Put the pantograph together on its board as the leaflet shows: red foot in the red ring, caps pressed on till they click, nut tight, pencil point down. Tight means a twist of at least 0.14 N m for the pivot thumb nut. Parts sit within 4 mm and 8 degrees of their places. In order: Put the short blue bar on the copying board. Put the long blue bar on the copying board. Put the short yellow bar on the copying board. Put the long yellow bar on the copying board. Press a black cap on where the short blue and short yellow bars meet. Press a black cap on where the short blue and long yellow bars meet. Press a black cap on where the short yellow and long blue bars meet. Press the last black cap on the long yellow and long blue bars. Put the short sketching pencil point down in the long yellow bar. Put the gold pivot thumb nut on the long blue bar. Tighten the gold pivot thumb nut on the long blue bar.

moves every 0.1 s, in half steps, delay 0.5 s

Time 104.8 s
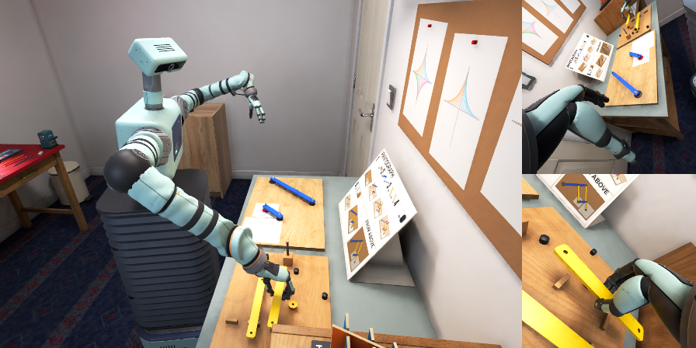C528 R500664388500600500599500484017t513525605i517555605m504555605e424569387 L485616616500600501443499582080t513510603i518411604m503410605e406594652

R502454541500474500500
R505468544501472499500
R506484545500474500500
R508490547500474500500
R505492547500474500500
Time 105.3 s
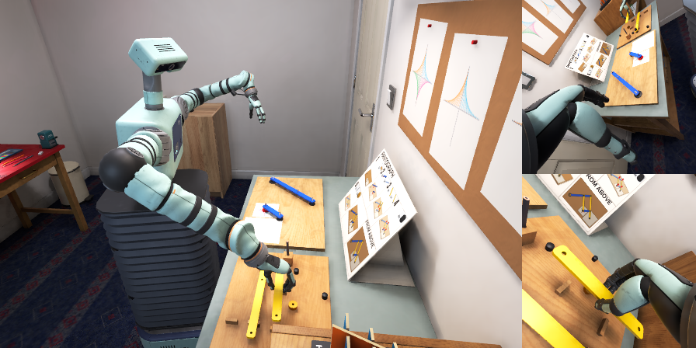C528 R501658392499600500600501492018t512525605i517555605m504555605e421567386 L485616616500600501443499582080t513510603i518411604m503410605e406593652

R503494548500474500500
R503494548501474499500
R502492549501474499500
R500492551501474501500
R502492552501474501500
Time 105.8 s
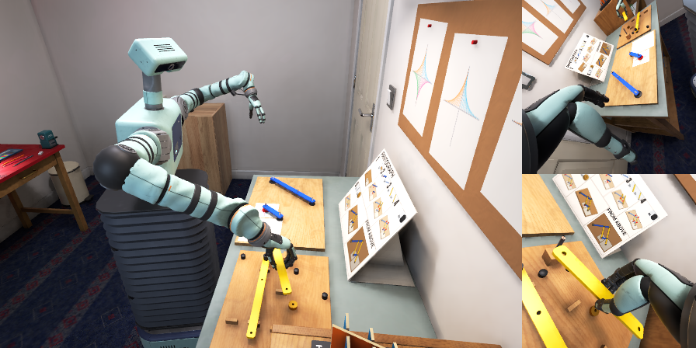C528 R503651405500600500598500519018t512525605i517555605m504555605e421566387 L485616616500600501443499582080t513510603i518411604m503410605e406594652

R502492552500474500500
R499492552500474500500
R501492554501474499500t501511497i501495499m500496499
R499494555501474499500
R498494557500476500500e533496512
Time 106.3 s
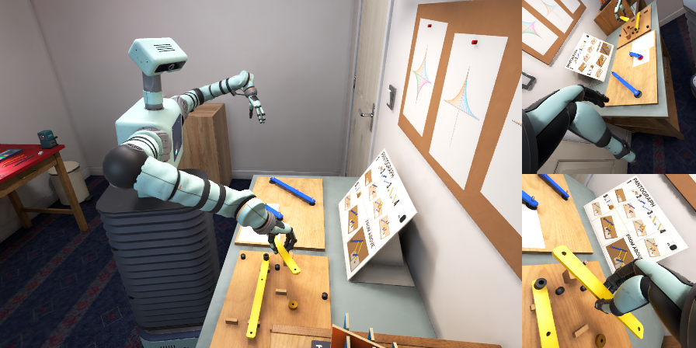C528 R504650419500600500590500543018t512525605i517555605m504555605e426566388 L485616616500600501443499582080t513510603i518411604m503410605e406593652

R499496555500476500500
R499494555500474500500
R499494555500474500500
R499496555501474501500
R502498555501474501500
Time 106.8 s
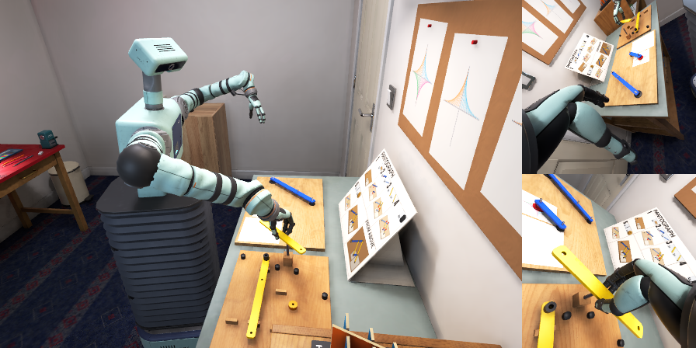C528 R504649432500600500578500562018t512525605i518555605m503555606e431567389 L485616616500600501443499582080t513510603i518411604m503410605e406593652

R503500554501474499500
R505500552501474499500
R505500555500476500500
R502500558500476500500
R502500558501474499500
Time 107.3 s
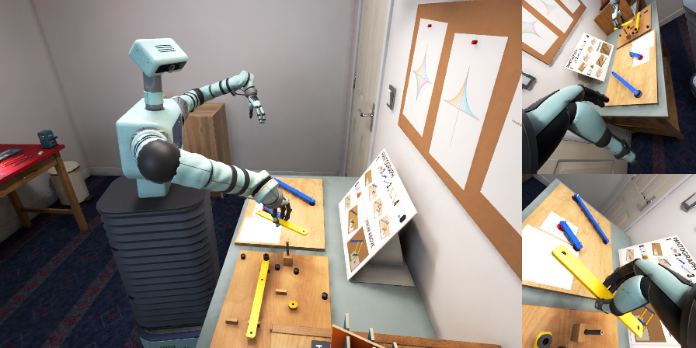C528 R505648447500600499561501580018t512525605i518555605m503556606e440567392 L485616616500600501443499582080t513510603i518411604m503410605e406594652

R503502557501474499500e544510532
R505504558500474500500
R506502562500474500500
R508500564501476499500
R506502562501476499500
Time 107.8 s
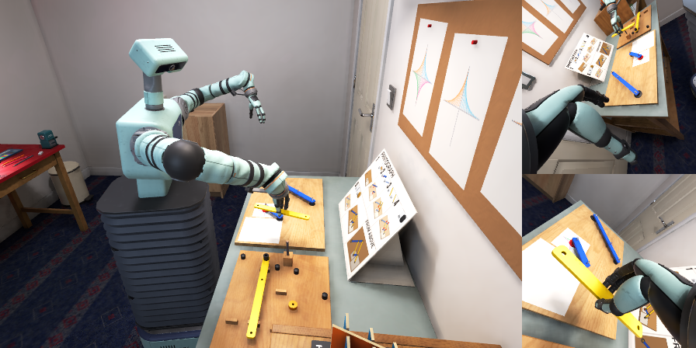C528 R506649463500600499539501592018t512525605i518555605m503556606e452570398 L485616616500600501443499582080t513510603i518411604m503410605e406594652

R505504561500474500500t502510497i499494498m500495498
R503508559500474500500
R505510561501474499500e539522552
R505510561501474499500
R503508559500476500500
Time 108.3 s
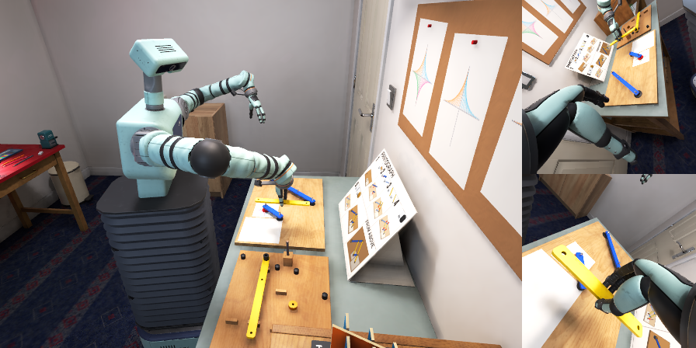C528 R508650480500600500515500599018t512525605i518555605m503556606e464573408 L485616616500600501443499582080t513510603i518411604m503410605e406594652

R502510555500476500500
R502508552501474499500
R500510548501474499500
R500514542501474499500e517538551
R498514540501476499500
